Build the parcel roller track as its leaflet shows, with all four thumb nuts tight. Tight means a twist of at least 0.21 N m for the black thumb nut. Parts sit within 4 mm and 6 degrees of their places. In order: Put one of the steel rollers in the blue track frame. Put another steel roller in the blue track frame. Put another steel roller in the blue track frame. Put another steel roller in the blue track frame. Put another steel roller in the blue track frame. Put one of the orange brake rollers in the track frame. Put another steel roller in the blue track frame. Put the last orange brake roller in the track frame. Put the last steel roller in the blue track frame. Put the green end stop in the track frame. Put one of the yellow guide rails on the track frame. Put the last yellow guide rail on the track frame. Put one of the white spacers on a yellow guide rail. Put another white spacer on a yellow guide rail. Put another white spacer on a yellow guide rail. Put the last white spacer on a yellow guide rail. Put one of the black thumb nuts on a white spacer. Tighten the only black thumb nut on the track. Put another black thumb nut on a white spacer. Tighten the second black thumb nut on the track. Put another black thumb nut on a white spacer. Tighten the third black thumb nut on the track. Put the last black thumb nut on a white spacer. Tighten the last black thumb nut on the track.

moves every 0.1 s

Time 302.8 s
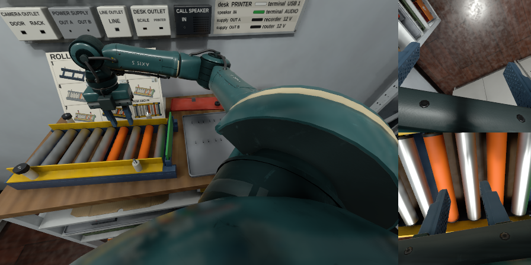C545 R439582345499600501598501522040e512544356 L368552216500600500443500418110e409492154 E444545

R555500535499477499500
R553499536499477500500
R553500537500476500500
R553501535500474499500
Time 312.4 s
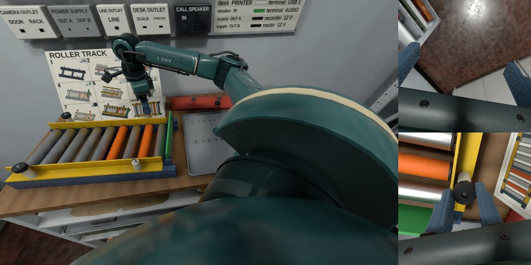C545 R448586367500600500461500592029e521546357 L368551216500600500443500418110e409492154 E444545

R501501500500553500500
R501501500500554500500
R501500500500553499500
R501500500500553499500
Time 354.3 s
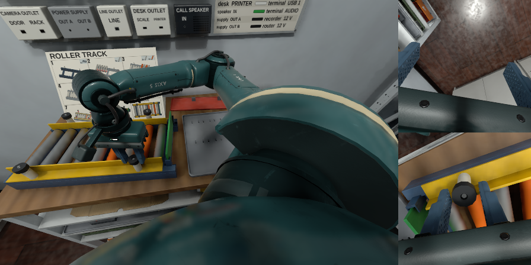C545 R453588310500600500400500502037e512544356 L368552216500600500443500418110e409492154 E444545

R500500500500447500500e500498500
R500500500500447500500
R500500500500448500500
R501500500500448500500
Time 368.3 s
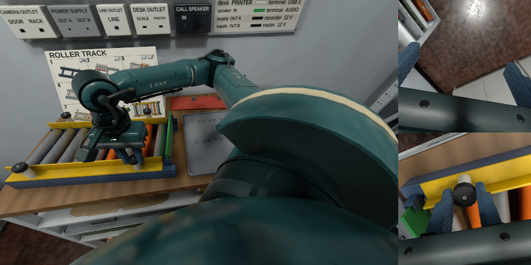C545 R453588310500600500400500506028e512543356 L368551216500600500443500418110e409492154 E444545

R500500500500555500500
R500500501500555500500
R500500501500556500500
R500500500500556500500
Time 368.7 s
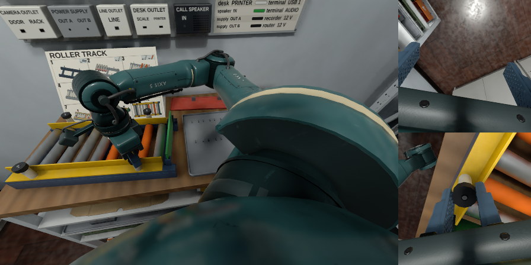C545 R453588310500600500430500571028e512544356 L368551216500600500443500418110e409492154 E444545

R500500500500555500500e500497500
R500500500500555500500
R500500500500555500500
R500500500500555500500
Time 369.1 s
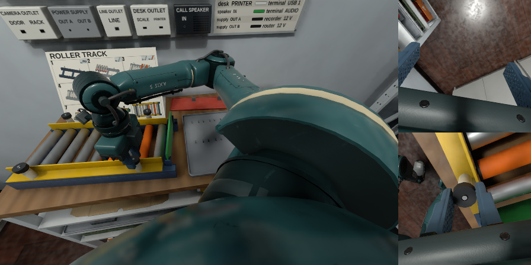C545 R453589311500600500517500599028e512544356 L368551216500600500443500418110e409492154 E444545

R500500500500555500500
R500500501500555500500e502498501
R500500500500555500500
R500500500500555500500
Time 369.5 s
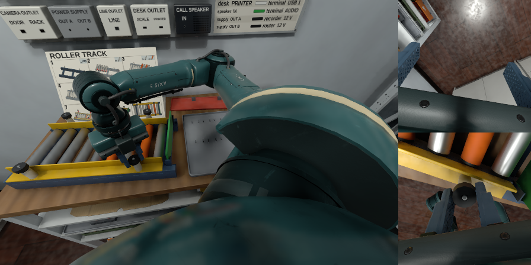C545 R453589311500600500584500554028e512543356 L368551216500600500443500418110e409492154 E444545

R500500500500555500500
R500500500500555500500
R500500500500555500500
R500500500500552500500e500498500
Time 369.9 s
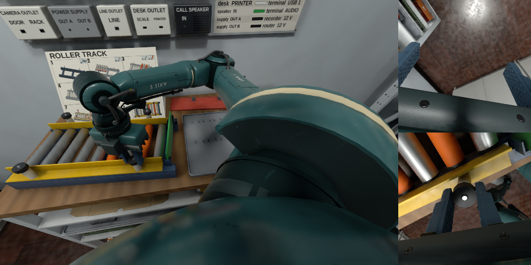C545 R453589310500600500597500475028e512544356 L368551216500600500443500418110e409492154 E444545

R500500500500533500500
hold
hold
R500500500500500500500
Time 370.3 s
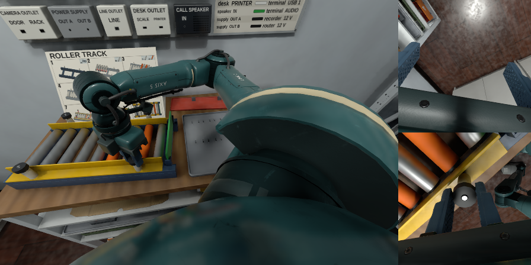C545 R453589310500600500590500457028e512543356 L368551216500600500443500418110e409492154 E444545

R500500500500500500515
R500500500500497500509
R500500500500491500500
R500500500500474500500
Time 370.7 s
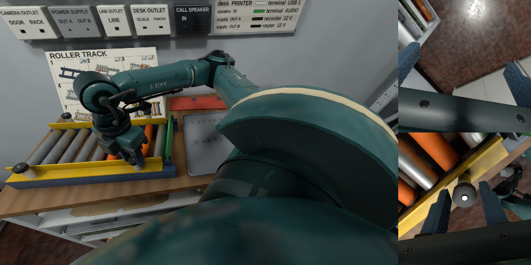C545 R453589310500600500594500467037e512543356 L368551216500600500443500418110e409492154 E444545

R500500500500456500500
R500500501500448500500
R500500501500448500500
R500500500500448500500e501497501
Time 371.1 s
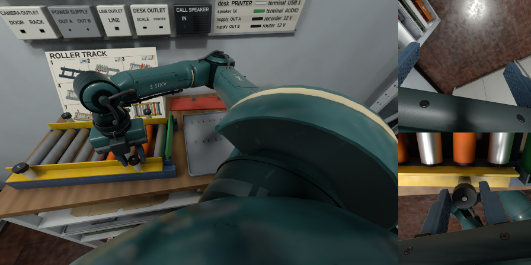C545 R453589311500600500591500542037e512544356 L368551216500600500443500418110e409492154 E444545

R500500499500448500500
R500499500500448500500
R500500500500447500500
R500501500500447500500
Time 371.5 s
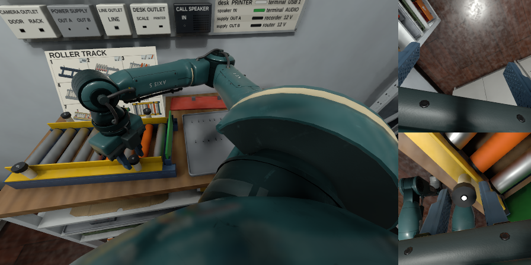C545 R453588311500600500543500590037e512543356 L368551216500600500443500418110e409492154 E444545

R500500500500448500500
R500500500500448500500e500498500
R500500500500448500500
R500500500500448500500
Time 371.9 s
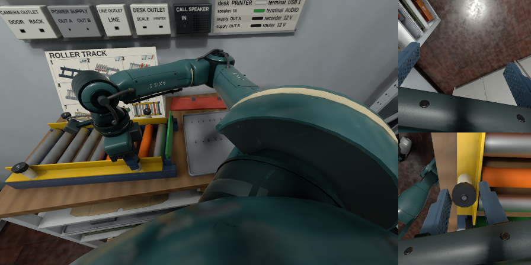C545 R453589310500600501456500590037e512543356 L368551216500600500443500418110e409492154 E444545

R500500500499447500500
R500500500499447500500
R500500500500448500500
R500500500500448500500e500498500
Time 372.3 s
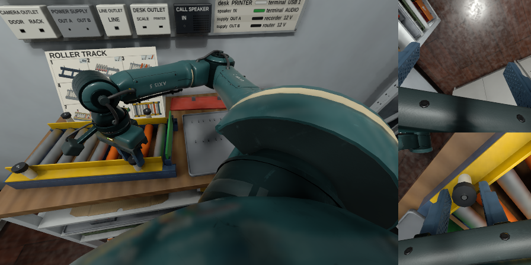C545 R453589310500600500409500541037e512544356 L368551216500600500443500418110e409492154 E444545

R500500500500448500500
R500500500500448500500
R500500500500448500500
R500500500500447500500
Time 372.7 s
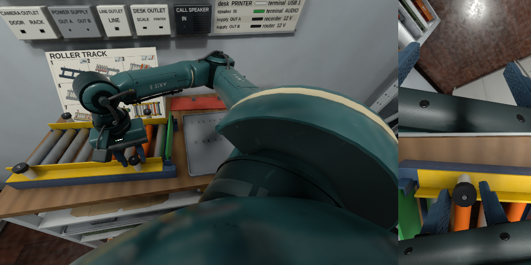C545 R453589310500600500407500463037e512544356 L368552216500600500443500418110e409492154 E444545

R500500500500448500500
R500500500500448500500e500498500
R500500500500448500500
R500500500500448500500
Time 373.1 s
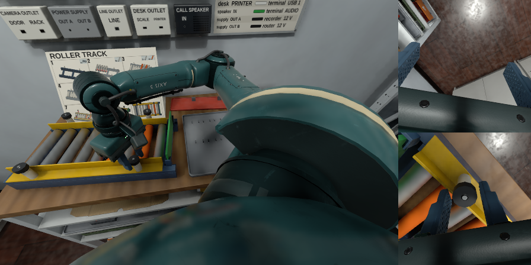C545 R453589310500600500470500405037e512544356 L368551216500600500443500418110e409492154 E444545

R500500500500451500479
R500500500500472500500
R500500500500499500500
R500500500500525500500
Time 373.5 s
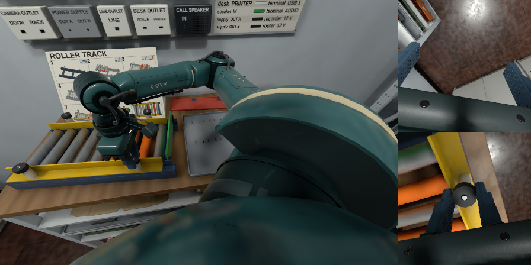C545 R453589310500600500496500400029e512544356 L368551216500600500443500418110e409492154 E444545

R500500500500544500500e501497501
R500500500500552500500
R500500500500553500500
R500500500500553500500
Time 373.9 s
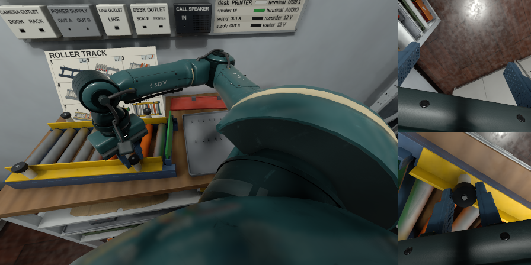C545 R453588310500600500427500432029e512543356 L368551216500600500443500418110e409492154 E444545

R500500500500554500500
R500500500500553500500
R500500500500554500500e500499500
R500500500500554500500
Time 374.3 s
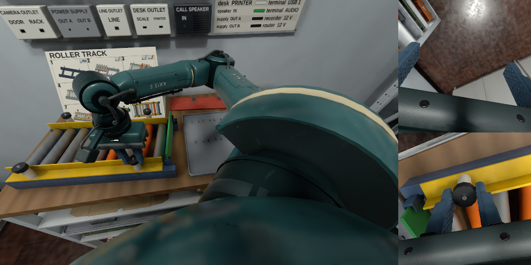C545 R453589310500600500400500506029e512544356 L368551216500600500443500418110e409492154 E444545

R500500500500554500500
R500500500500553500500
R500500500500553500500e501496501
R500500500500553500500
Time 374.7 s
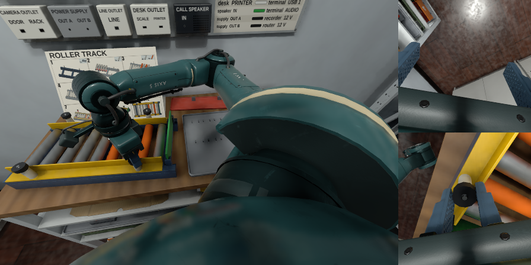C545 R453589310500600500428500569029e512543356 L368551216500600500443500418110e409492154 E444545

R500500500500553500500
R500500500500554500500
R500500500500553500500
R500500500500553500500
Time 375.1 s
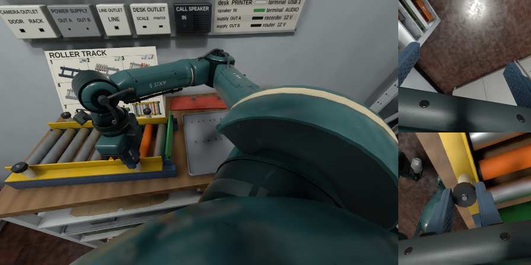C545 R453588310500600500500500600029e512543356 L368551216500600500443500418110e409492154 E444545

R500500500500552500500
R500500500500541500500
R500500500500528500500
R500500500500523500500
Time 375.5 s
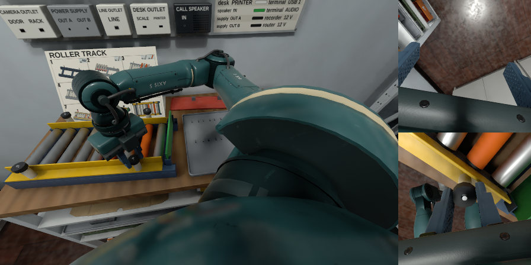C545 R453588311500600500559500581029e512543356 L368551216500600500443500418110e409492154 E444545

R500500500500523500500
R500500500500522500500e500496500
R500500500500522500500
R500500500500523500500
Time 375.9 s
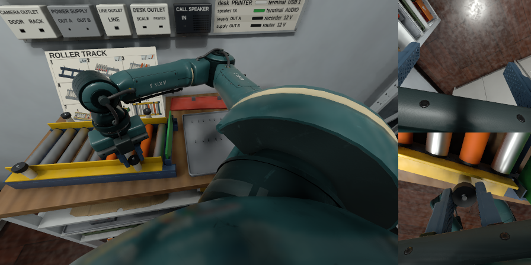C545 R453589311500600500585500553029e512543356 L368551216500600500443500418110e409492154 E444545

R500500501500523500500
R500500500500522500500
R500500500500521500500
R500500500500517500500
